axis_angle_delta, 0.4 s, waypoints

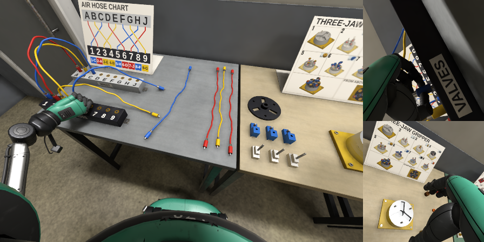R 296 -501 422, 1 0 -100, 86 -51 1, 96, tips 15 -12 123, 21 106 124, 4 106 125, -13 107 122, -28 104 102. L 491 459 62, 87 41 -27, -42 91 3, 2, tips 17 -34 106, 19 -56 108, 7 -45 63, -10 -44 56, -22 -42 51. Base. Head 5 48. Camera 126 6 473, 57 6 -82, 8 -100 -1

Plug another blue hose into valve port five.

right position: 0.1 0.0 0.1
left position: 0.0 0.3 -1.2; rotation: -0.42 0.87 -0.27 0.1; gripper: 0.0; thumb: 0.3 -2.0 -1.2; index: 0.5 2.2 -1.7; middle: 0.0 0.0 -0.1; ring: 0.0 0.0 0.0; little: 0.0 0.0 0.0
base: 0.0 0.0 0.0
head: 0.0 -0.1
